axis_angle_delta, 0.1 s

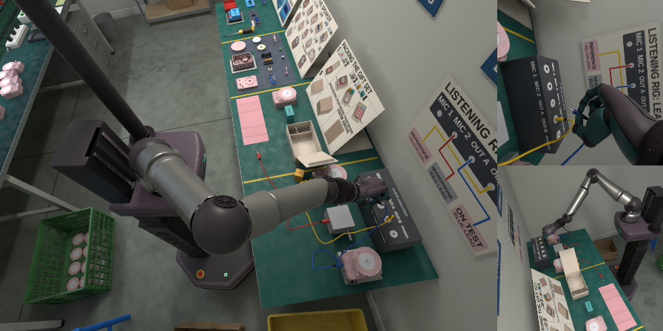R 709 -42 213, 56 -35 -75, 70 69 20, 0, tips 19 36 106, 20 54 108, 6 45 62, -10 43 56, -22 42 51. Base. Camera 402 -338 997, -12 49 -87, 99 4 -11

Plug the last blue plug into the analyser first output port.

position: 1.7 0.4 0.0; rotation: -0.88 -0.36 -0.32 7.9; thumb: 0.2 1.0 -0.5; index: 0.0 -1.0 -0.7; middle: 0.0 0.0 0.0; ring: 0.0 0.0 -0.1; little: 0.0 0.0 0.0
